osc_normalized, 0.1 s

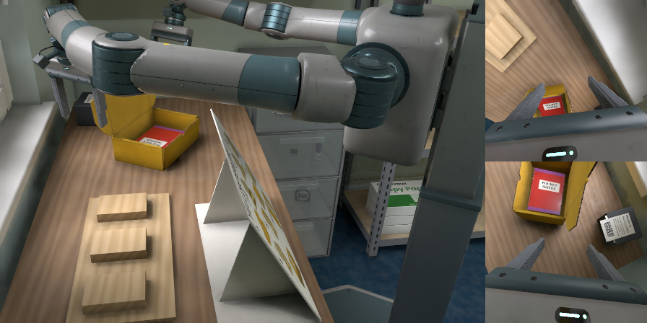R 815 -201 933, 1 41 -91, 100 9 5, 103. L 782 212 955, 6 -14 -99, 100 9 5, 105. Base. Camera -84 1063 1492, 37 -78 -50, -90 -44 3

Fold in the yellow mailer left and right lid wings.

[0.000, 0.000, 0.000, 0.000, 0.000, 0.000, -0.56, 0.000, 0.000, 0.000, 0.000, 0.000, 0.000, -0.56, 0.000, 0.000, 0.000]
